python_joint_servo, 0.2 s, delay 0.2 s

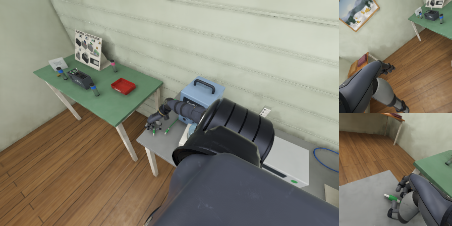R joints 8 42 -10 56 92 -59 -66, 441 -429 24, -14 22 -97, 84 54 0, 14, tips 18 26 106, 17 67 107, 6 43 75, -10 40 66, -21 39 60. L joints 72 52 -36 134 70 -114 62, 430 218 523, 0 0 -100, -100 0 0, 96, tips 15 12 123, 21 -106 124, 4 -106 125, -13 -107 122, -28 -104 102. Torso joints 883. Base. Head -58 50. Camera 91 -65 790, 34 -55 -77, -85 -53 0
right.servo_j([0.142, 0.740, -0.179, 0.976, 1.605, -1.031, -1.145])
right.gripper.move(0.014)
right.move_thumb(0.018, 0.026, 0.106)
right.move_index(0.017, 0.067, 0.107)
right.move_middle(0.006, 0.043, 0.075)
right.move_ring(-0.010, 0.040, 0.066)
right.move_little(-0.021, 0.039, 0.060)
left.servo_j([1.252, 0.906, -0.633, 2.334, 1.221, -1.989, 1.084])
left.gripper.move(0.096)
left.move_thumb(0.015, 0.012, 0.123)
left.move_index(0.021, -0.106, 0.124)
left.move_middle(0.004, -0.106, 0.125)
left.move_ring(-0.013, -0.107, 0.122)
left.move_little(-0.028, -0.104, 0.102)
torso.move(0.883)
base.move(0.000, 0.000, 0.000)
head.move(-1.011, 0.872)

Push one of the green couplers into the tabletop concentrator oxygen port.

right.servo_j([0.178, 0.701, -0.185, 0.882, 1.602, -1.025, -1.216])
right.move_ring(-0.010, 0.040, 0.067)
head.move(-1.008, 0.871)
